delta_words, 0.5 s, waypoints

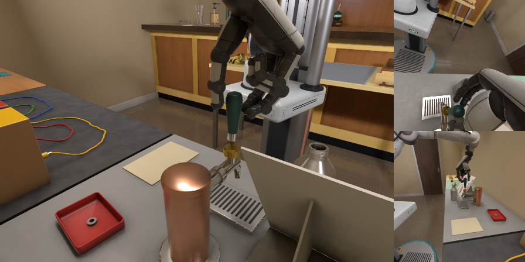R 66 152 418, -30 95 -7, 92 31 22, 43, tips 21 34 177, 34 98 178, 9 99 178, -14 58 94, -31 56 85. Base. Camera 415, -1 45 89, 100 2 0

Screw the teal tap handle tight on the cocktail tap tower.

R away 1 tipaway 0 close 18t500510500i500491500m500491500l500500500 B500500500
